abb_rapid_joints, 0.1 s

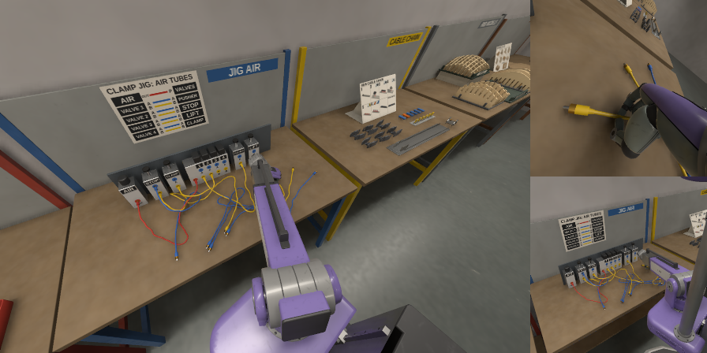R joints 31 76 134 -34 -69 92, 555 -405 -1, 9 4 -100, -35 -93 -7, 0, tips 17 40 102, 20 53 103, 7 32 70, -8 29 64, -17 31 57. Torso joints 708. Base. Camera 16 117 838, 51 -45 -73, -66 -75 0
MoveAbsJ [30.7,75.7,134.2,-34.2,-69.3,91.9], vmax, fine, tool0;
g_MoveTo 0.0;
Set_thumb [17.3,39.8,102.0];
Set_index [19.9,53.4,102.7];
Set_middle [7.4,32.2,69.9];
Set_ring [-7.6,28.6,64.1];
Set_little [-17.2,31.1,56.7];
Set_torso [708.1];
Set_base [0.0,0.0,0.0];

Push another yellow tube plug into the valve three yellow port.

MoveAbsJ [30.9,75.3,136.4,-34.1,-69.1,92.4], vmax, fine, tool0;
g_MoveTo 0.2;
Set_thumb [19.3,54.9,93.1];
Set_index [22.8,38.7,91.1];
Set_middle [7.3,32.1,70.4];
Set_ring [-7.8,29.2,62.9];
Set_little [-16.6,31.1,57.5];
Set_base [-0.1,0.0,0.0];
